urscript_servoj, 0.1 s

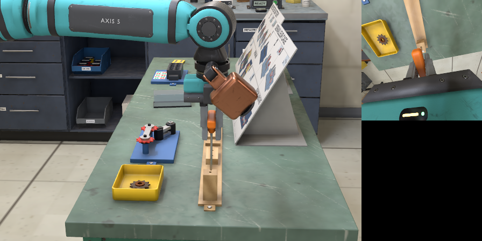R joints 8 12 80 0 87 82, 777 -104 154, 0 0 -100, 100 -1 0, 16. Camera 786 -1182 556, -6 94 -33, 100 6 -1
servoj([0.1442, 0.2143, 1.4022, 0.0012, 1.5254, 1.4378])
rq_move(218)

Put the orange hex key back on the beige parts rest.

servoj([0.1443, 0.2130, 1.4137, 0.0012, 1.5140, 1.4378])
rq_move(255)
